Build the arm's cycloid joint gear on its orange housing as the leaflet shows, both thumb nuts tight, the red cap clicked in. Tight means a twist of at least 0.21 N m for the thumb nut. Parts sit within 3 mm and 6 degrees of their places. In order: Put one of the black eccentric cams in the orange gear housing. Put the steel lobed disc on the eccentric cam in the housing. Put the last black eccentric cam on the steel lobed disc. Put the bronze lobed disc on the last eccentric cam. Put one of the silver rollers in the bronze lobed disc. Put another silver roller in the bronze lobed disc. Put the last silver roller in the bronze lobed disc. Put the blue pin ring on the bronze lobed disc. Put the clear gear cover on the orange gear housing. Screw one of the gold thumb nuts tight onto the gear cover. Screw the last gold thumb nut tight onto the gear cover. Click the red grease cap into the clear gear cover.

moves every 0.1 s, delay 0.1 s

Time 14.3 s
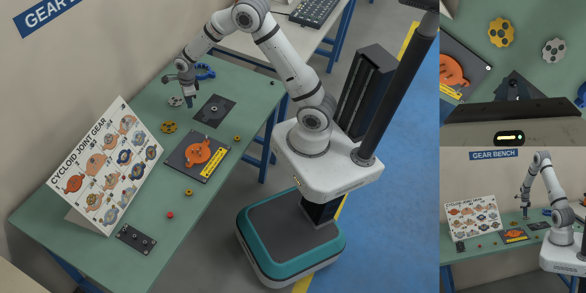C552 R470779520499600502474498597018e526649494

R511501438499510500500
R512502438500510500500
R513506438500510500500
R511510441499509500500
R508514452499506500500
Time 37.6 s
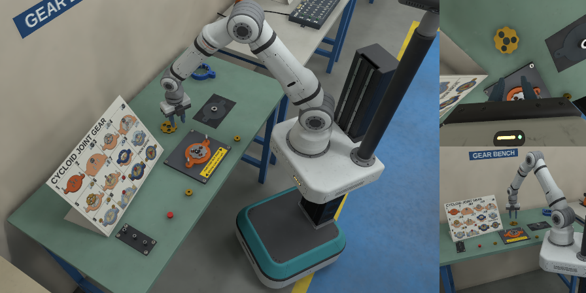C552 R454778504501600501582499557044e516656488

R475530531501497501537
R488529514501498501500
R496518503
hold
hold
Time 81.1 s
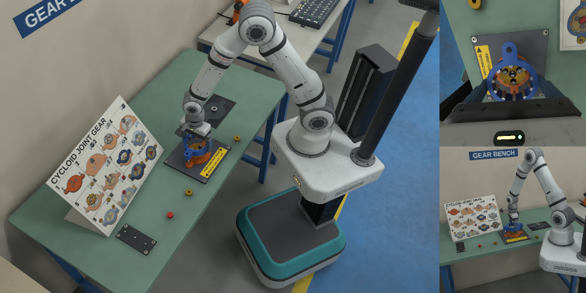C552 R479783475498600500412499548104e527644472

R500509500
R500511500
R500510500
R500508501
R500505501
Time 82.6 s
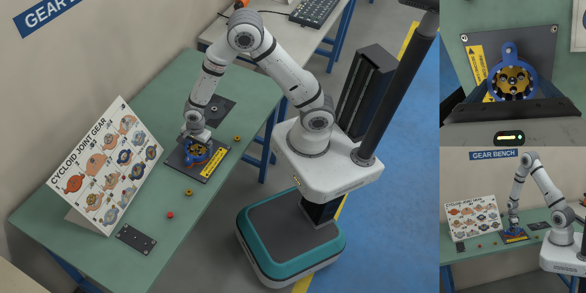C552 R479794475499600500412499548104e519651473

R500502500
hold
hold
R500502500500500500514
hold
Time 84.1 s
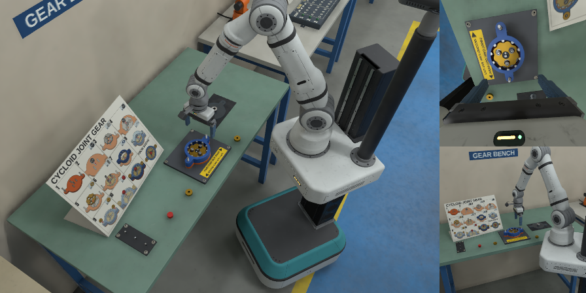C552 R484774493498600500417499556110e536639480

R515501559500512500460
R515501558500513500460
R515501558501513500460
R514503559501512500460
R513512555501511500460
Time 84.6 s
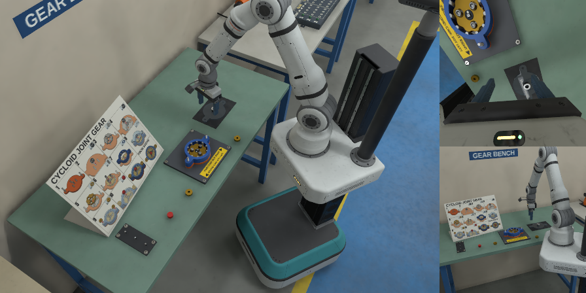C552 R491775523498600500432499573071e539641496

R512525548501511499500
R508533534501509499500
R504532517501506500500
R502523505
hold
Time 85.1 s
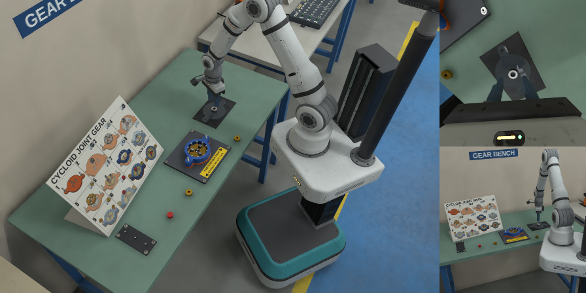C552 R495788538499600500442499581040e535649508

R500503500
R500500500500501500500
hold
R500500500500500500500
R501507500
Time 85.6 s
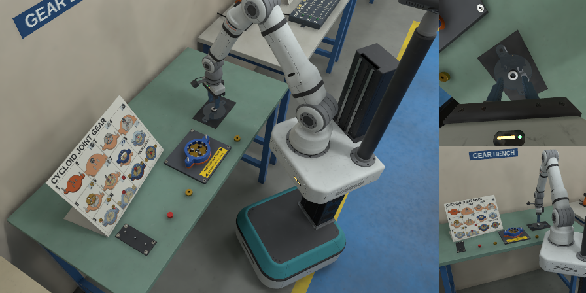C552 R495789538499600500443499582040e533650509

R502521499500500500500
R502527500
R501521501
R500510501
R499504501
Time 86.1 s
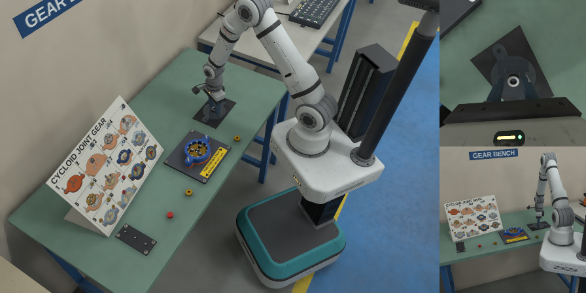C552 R496798538499600500442499582040e529656512

hold
hold
R500499500500500500460
hold
R500500500
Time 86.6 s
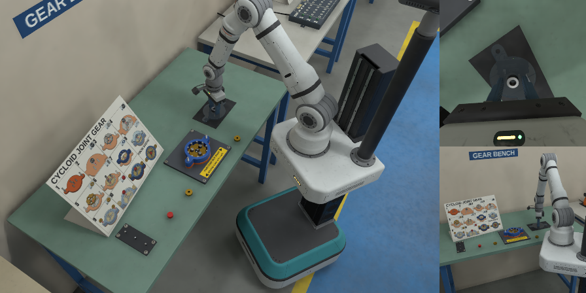C552 R495799538499600500442499582040e528656513

hold
hold
hold
R500498500
R500490499
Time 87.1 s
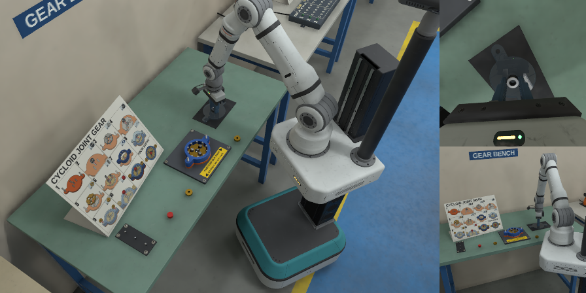C552 R495799538499600500442499582025e528656513

R500481499
R500473500
R500472501
R500481501
hold
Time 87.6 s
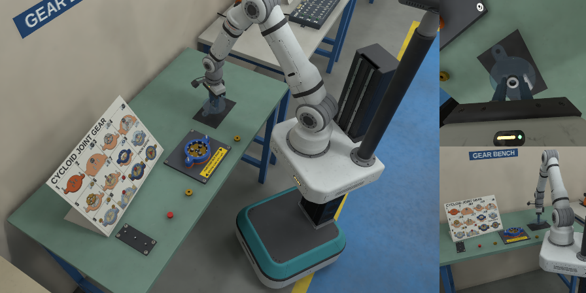C552 R495787538499600501442499582025e534649508

hold
R500500500
R500497498
R499484491
R497471481500499500500
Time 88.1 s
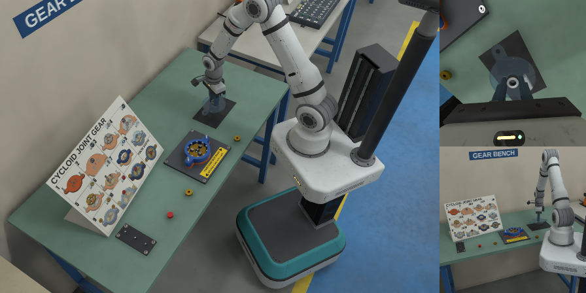C552 R495785537499600500442499582025e535648507

R492469465500498500500
R487477450500497500500
R484487442500497500500
R484494439499497500500
R484499439499497500500
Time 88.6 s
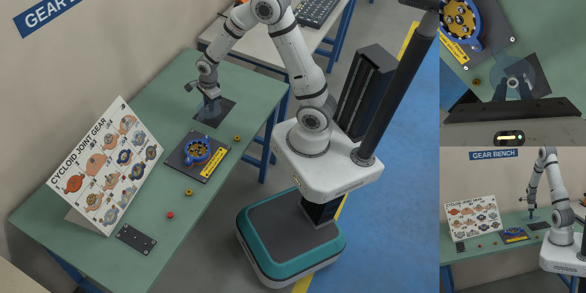C552 R490775515499600501439498579025e539640493

R484502439499497500500
R483503438499497500500
R484503439499497500500
R486506447500497500500
R489510459
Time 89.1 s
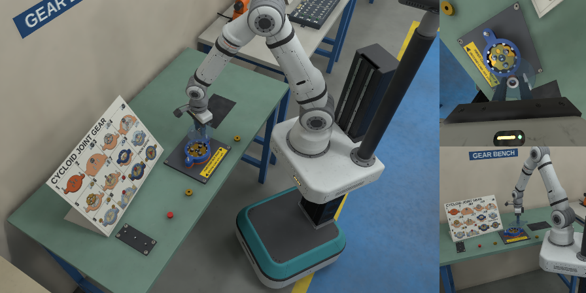C552 R482776483499600501435499576025e534640477

R493512477499499501500
R497511492
R500506500
hold
R500500500
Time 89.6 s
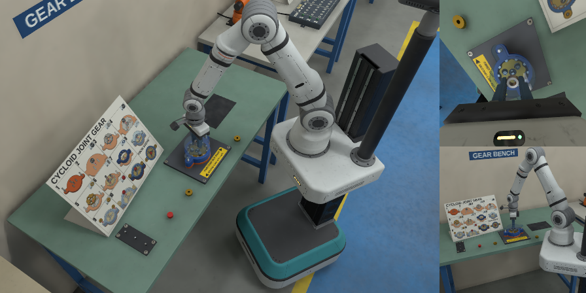C552 R480781475498600500434499575025e529643472

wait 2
R500501500
R500502501
R500502501
R500502500
R500502500
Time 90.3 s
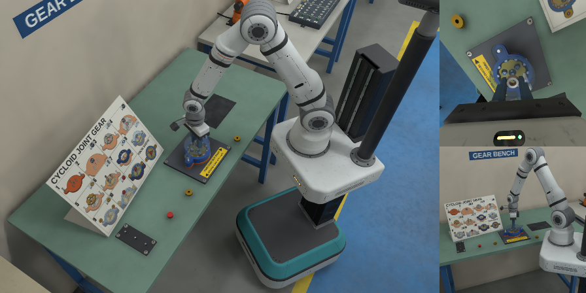C552 R480782475498600500434499575025e528643472

R500503500
R500503501
R500504500
R500505500
R500506500
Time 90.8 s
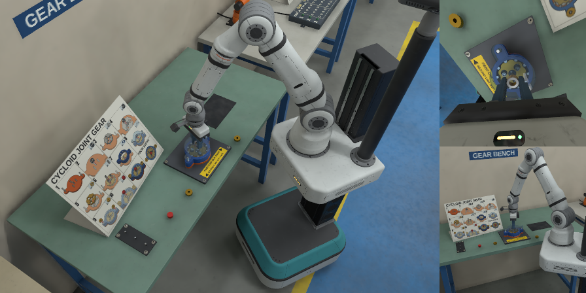C552 R479784475498600500434499575025e527645472

R500506500
R500505500
R500505500
R500505500
hold
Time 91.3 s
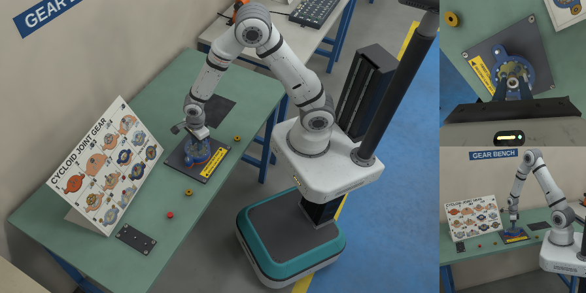C552 R479787475498600500434499575025e524646473

hold
R500501501500500500514
R500501501500500500511
hold
hold
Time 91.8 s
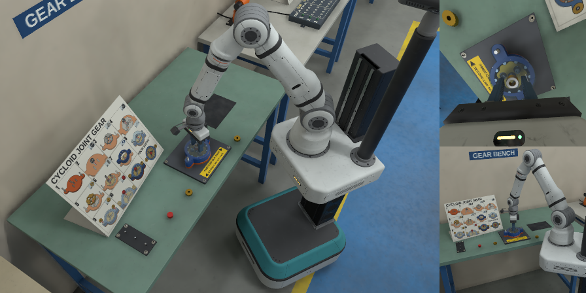C552 R479788476498600500434499575039e524646473

R501497500
R500486500
R500474497500499500500
R497472483500493500500
R494478465500485500500
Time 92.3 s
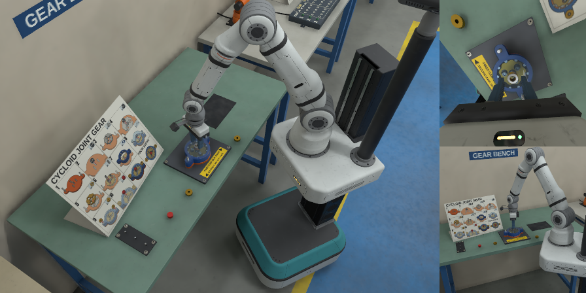C552 R479780475498600500433499574036e528643472

R491488449500475499500
R490495442500466499506
R491502439500461500500
R491508440500459500500
R492520445499461500500
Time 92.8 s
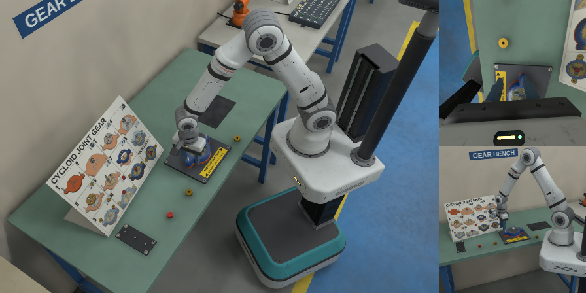C552 R475777444499600500402499521042e529644456

R493529454499465500500
R496532472499474500500
R499528487499484500500
R500516497499493501500
R500506500
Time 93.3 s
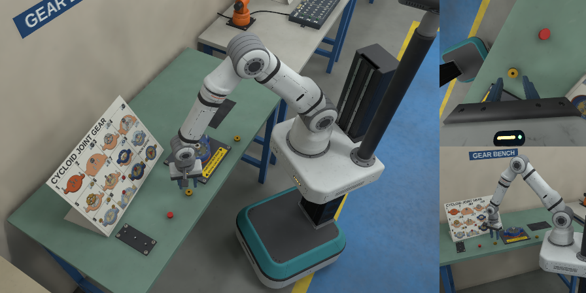C552 R473790431500600499402500480042e521652447

hold
hold
R499514500
R499527499
R499527499
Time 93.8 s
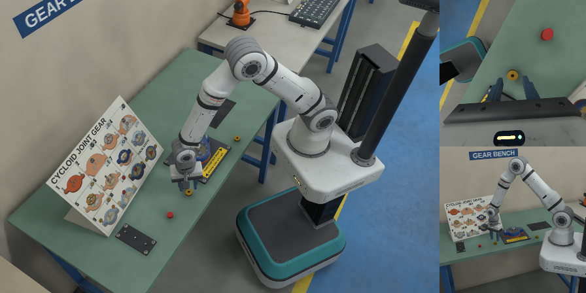C552 R473794431499600499402499480042e519654446

R500516499
R501507500
hold
hold
R500500501500500500460
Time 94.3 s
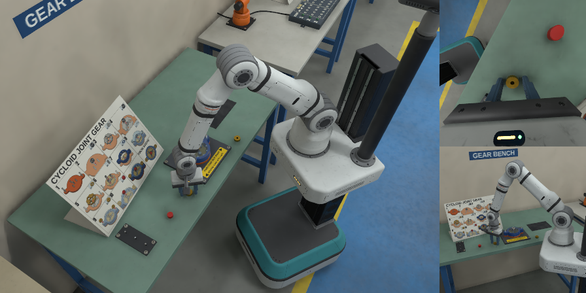C552 R473801431499600499402499480042e514659444

R500500501500500500460
R500500500500500500460
R500500499500500500466
hold
R500499500
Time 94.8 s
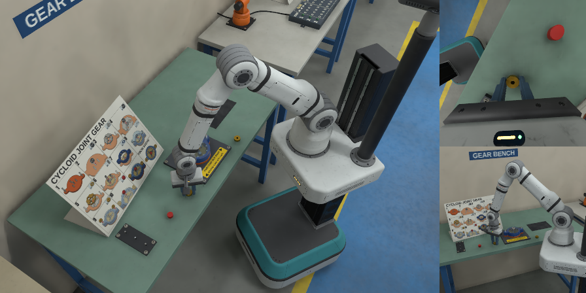C552 R473801431499600499402499480027e514659444

R500498500
R501490500
R502481500
R501474500
R500473500
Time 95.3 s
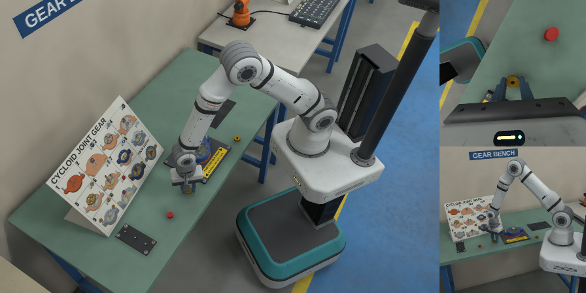C552 R473796431499600499402499480027e516657445

R500482500
R500493500
hold
hold
R500483506500486500500
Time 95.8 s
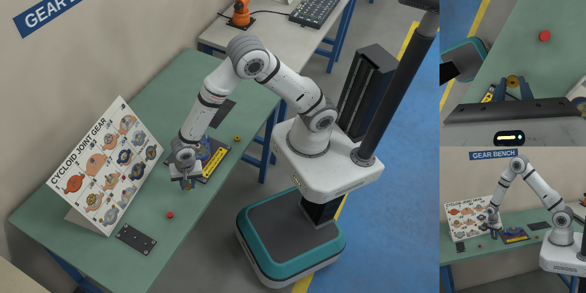C552 R473790430499600499402499480027e521652447

R499467514500471500500
R499464528500460500500
R498475540500454500500
R496487548500450500500
R496497550501451500500
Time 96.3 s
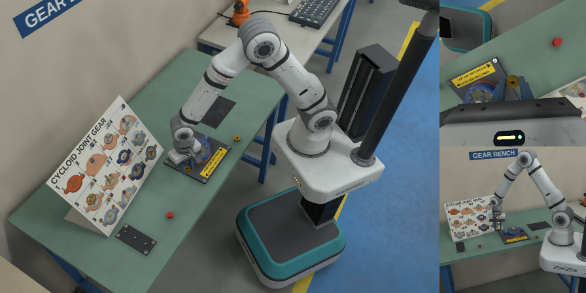C552 R472777444500600498432498427027e528645455

R498506544501457500500
R498512535501467500500
R499513520500480500500
R499511507
R500507501500498500500
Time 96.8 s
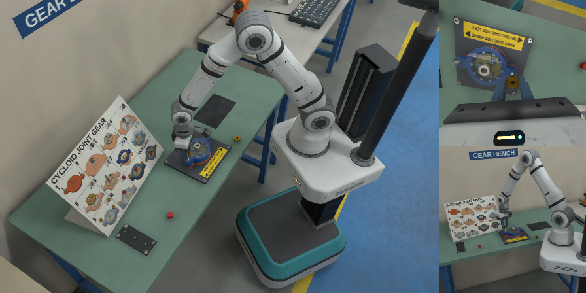C552 R470781462501600498484498401027e525646464

hold
hold
hold
R500502499
R500504499
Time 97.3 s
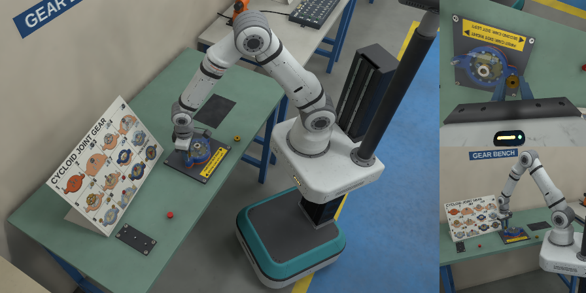C552 R470782462501600498485499401027e524647465

R500505500
R500504501
R500504501
R500503500
R500504500
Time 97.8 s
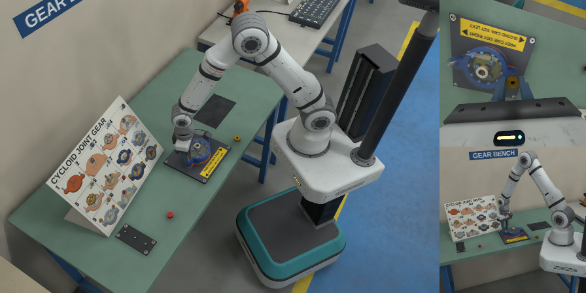C552 R470785462501600498484499401027e522648464

R500503500
R500503500
R500502500500504501500
R499502501500525500500
R499502501500547500500
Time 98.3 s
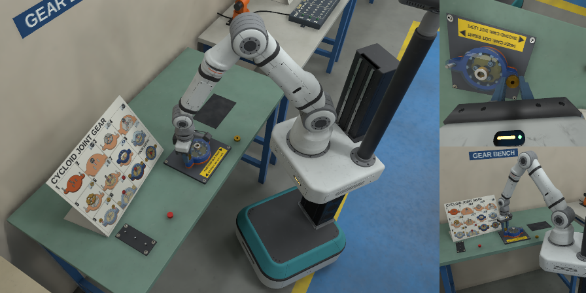C552 R470786462500600498479499402027e521648464

R500502501500559500500
R500502501501562500500
R500502501501562500500
R500502500500562500500
R500502500500562500500
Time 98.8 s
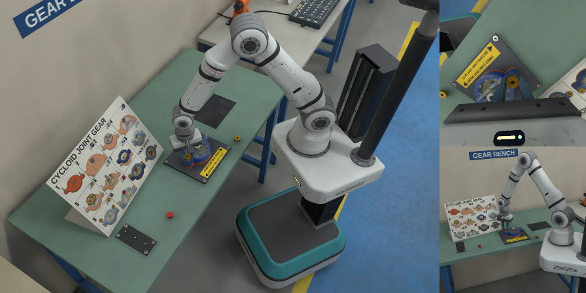C552 R471786462499600499402499481027e521648464

R500502500500562500500
R500502500500562500500
R500502500500562500500
R500502500500562500500
R499502500500562500500
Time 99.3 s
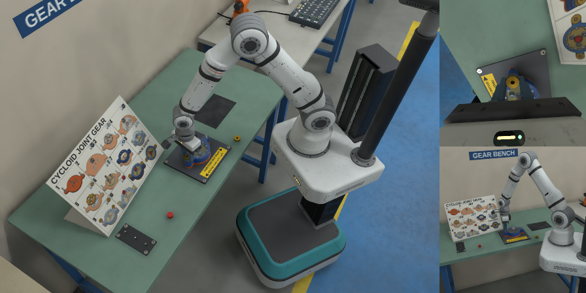C552 R471786461499600500440499580027e522648464

R499502500500562500500
R499502499500562500500
R499502499500562500500
R499502499500562500500
R498502499500562500500
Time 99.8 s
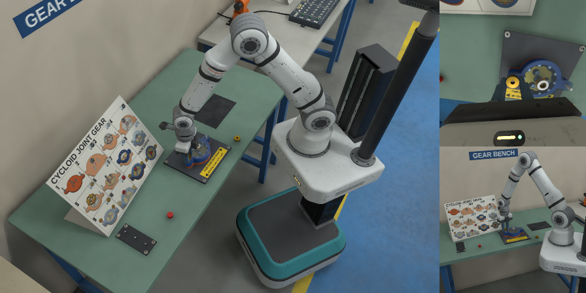C552 R470786460500600501545499589027e521648464

R498502499500562500500
R498502500500562500500
R498502500500563500500
R498502500500563500500
R498502500500562500500
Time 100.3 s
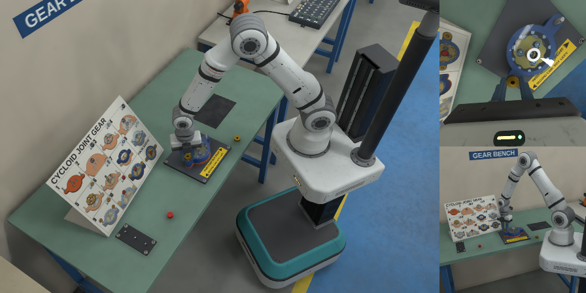C552 R470786461501600501600499510027e521649464

R498502500500562500500
R498502500500562500500
R499502500500562500500
R499502501500558500500
R499502501500537500500
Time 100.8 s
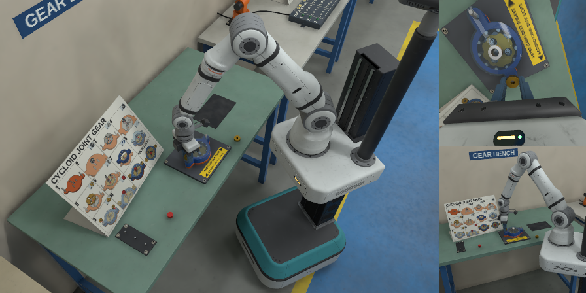C552 R470786462501600499553499415027e521649464

R499502500500515500500
hold
hold
R499502500500500500515
R499502500500500500508
hold
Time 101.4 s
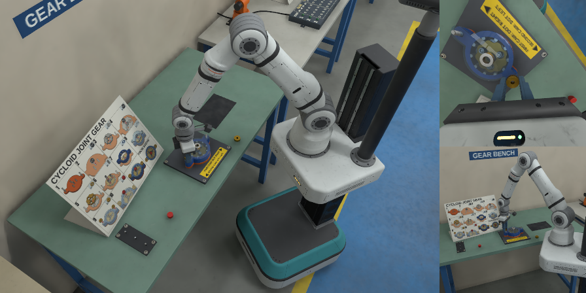C552 R470786462501600499533499406027e521649464

hold
R501500500500496500500
R501499500500475500500
R501499501500453500500
R500499501500441500500
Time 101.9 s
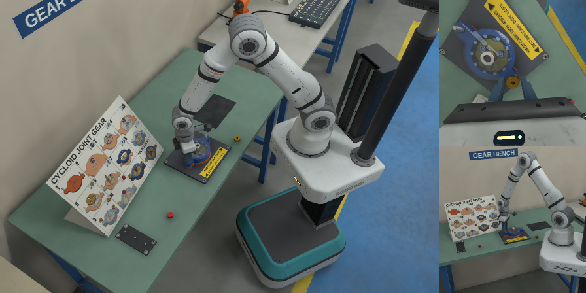C552 R470786462502600499554499416035e521649464

R500500500500439500500
R500500499500438500500
R500500499500438500500
R500500500500438500500
R500500500500438500500
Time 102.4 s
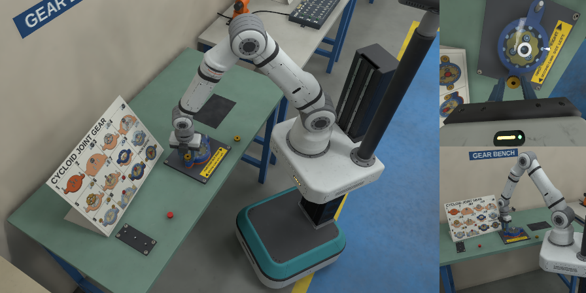C552 R469786461501600501600499501035e521649464

R500500500500438500500
R501500500500438500500
R501500501500439500500
R500500501500439500500
R500499500500438499500
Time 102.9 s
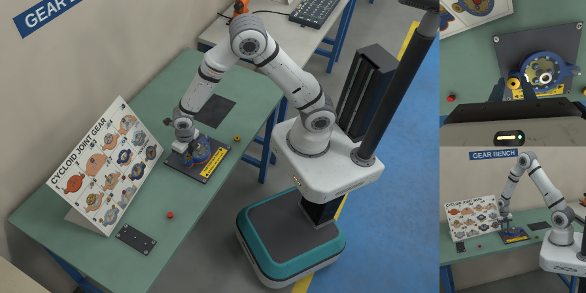C552 R470786460499600501533499594035e521649464

R500499500500438499500
R500500500500438500500
R500500500500438500500
R500500500500438500500
R500500500500438500500
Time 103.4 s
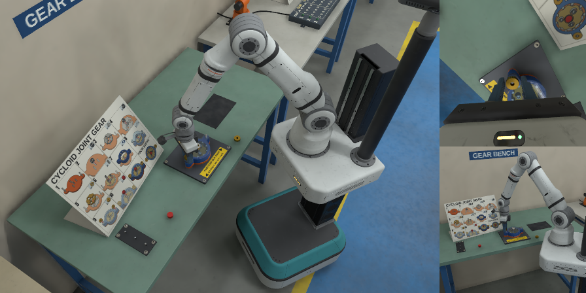C552 R471786461499600500437499578035e521649464

R500500500500439500500
R500500500500439500500
R500500500500438500500
R501500500500442500465
R501499500500463500500
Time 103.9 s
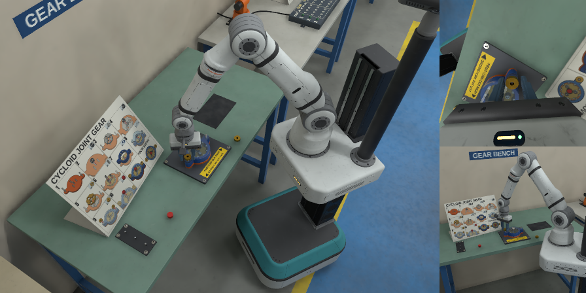C552 R471786461499600499403499477035e521649464

R500499500500486500500
hold
hold
hold
R499500500500504501500
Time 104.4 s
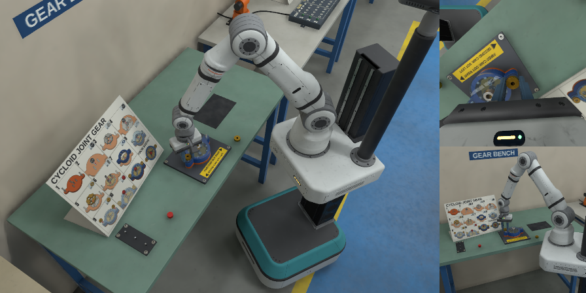C552 R471786462500600499415500447026e521649464

R499500500500525501500
R499500500500548500500
R499500501500560500500
R499500501500562501500
R499500501500562501500
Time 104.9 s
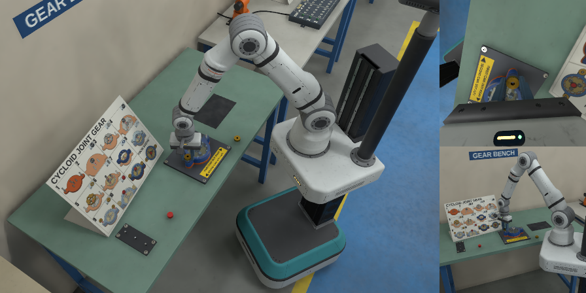C552 R471786461499600499401499511026e521649464

R500500500500563500500
R500500500500563500500
R500500500500562500500
R500500500500562500500
R500500500500562500500
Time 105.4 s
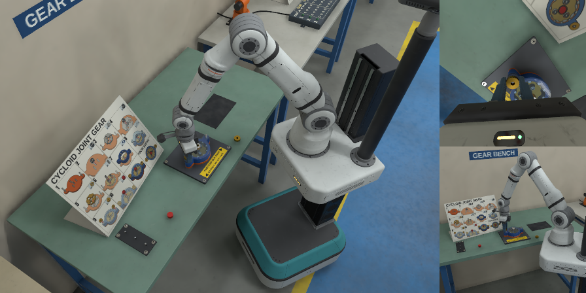C552 R471786460499600501467499595026e521649464

R499500500500562500500
R499500500500562500500
R499500500500562500500
R499500500500562500500
R500500500500562500500
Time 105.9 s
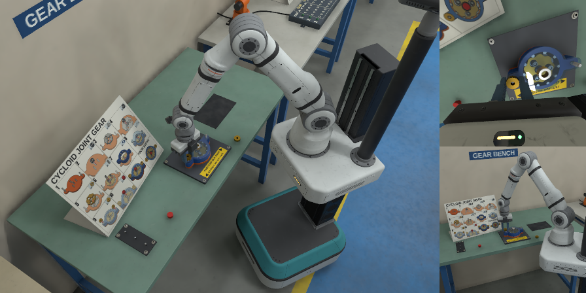C552 R470786461501600501571499570026e521649464

R500500500500562500500
R500500500500562500500
R499500500501562500500
R499500500501561500500
R499500500500561500500
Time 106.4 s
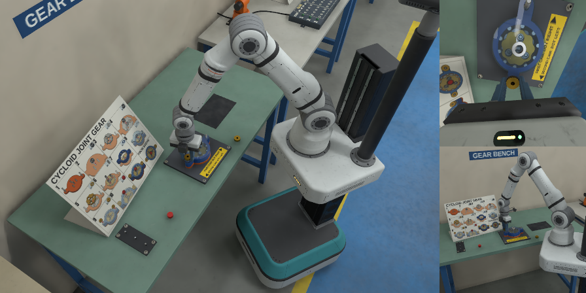C552 R470786462502600501594499466026e521649464

R499500500500562500500
R499500500500558500500
R499500500500537501500
R499500500500515501500
hold
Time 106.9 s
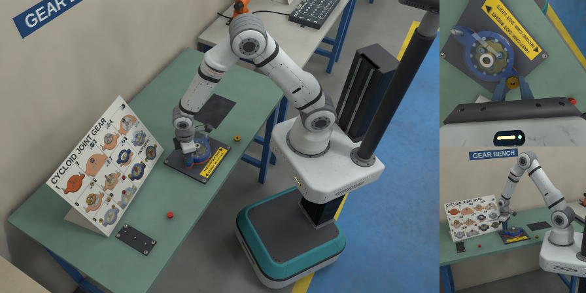C552 R470786462501600499533499405026e521649464

R499500500500500500500
hold
hold
R499500500500499500514
R499500500500499500509
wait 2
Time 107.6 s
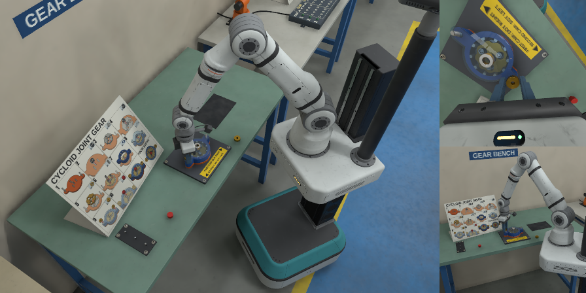C552 R470786462501600499533499405035e521649464

R501500500500496500500
R501500500500475500500
R500500500500452500500
R500499500500441500500
R500499500500439500500
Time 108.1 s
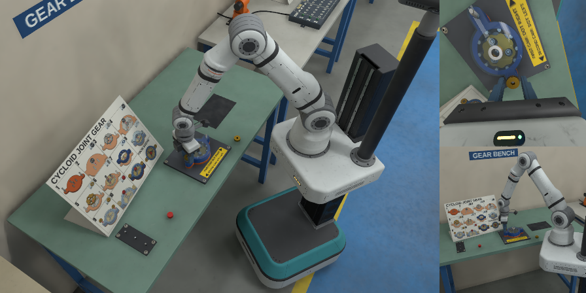C552 R470787462501600500571499430035e521649464

R500500500500438500500
R500500500500438500500
R500500500500438500500
R500500500500438500500
R500500501500438500500
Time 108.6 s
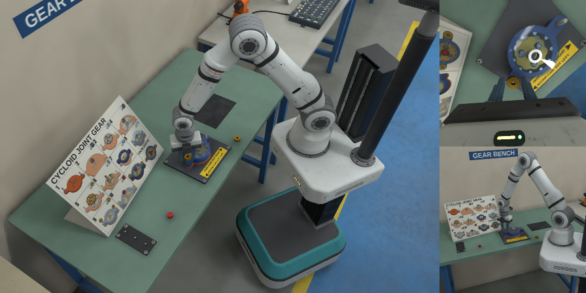C552 R469786461500600501594499534035e521649464

R500500501500438499500
R501500500500439499500
R501500500500439500500
R500499500500438500500
R500499500500438500500
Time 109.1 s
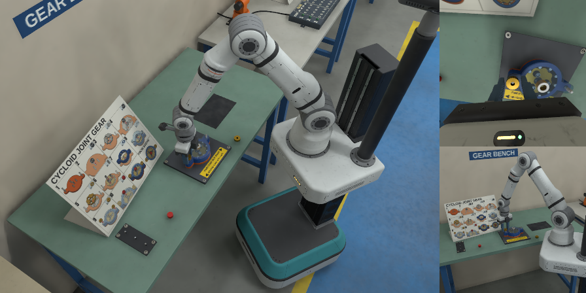C552 R470786461499600501499499600035e521649464

R500500500500438500500
R500500500500438500500
R500500500500438500500
R500500500500438500500
R500500500500438500500
